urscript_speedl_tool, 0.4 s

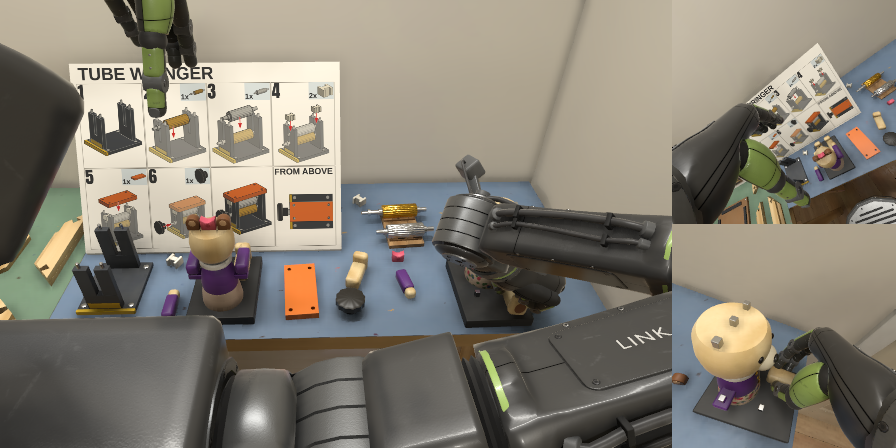R 251 501 486, 2 93 37, 100 -2 -1, 15, tips 15 32 124, 24 61 125, 6 63 125, -10 43 56, -22 42 51. L -158 185 459, 0 100 0, 4 0 -100, 96, tips 15 12 123, 21 -106 124, 4 -106 125, -13 -107 122, -28 -104 102. Camera 546, 0 62 78, 100 0 0

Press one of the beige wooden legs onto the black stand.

speedl(in_tool([-0.002, -0.001, 0.007, 0.00, 0.00, 0.00]), a=5) # right
rq_move(255) # right
set_thumb([0.000, 0.000, 0.000]) # right
set_index([0.000, 0.000, 0.000]) # right
set_middle([0.000, 0.000, 0.000]) # right
set_ring([0.000, 0.000, 0.000]) # right
set_little([0.000, 0.000, 0.000]) # right
speedl(in_tool([-0.001, 0.001, 0.000, 0.00, 0.00, 0.00]), a=5) # left
rq_move(0) # left
set_thumb([0.000, 0.000, 0.000]) # left
set_index([0.000, 0.000, 0.000]) # left
set_middle([0.000, 0.000, 0.000]) # left
set_ring([0.000, 0.000, 0.000]) # left
set_little([0.000, 0.000, 0.000]) # left
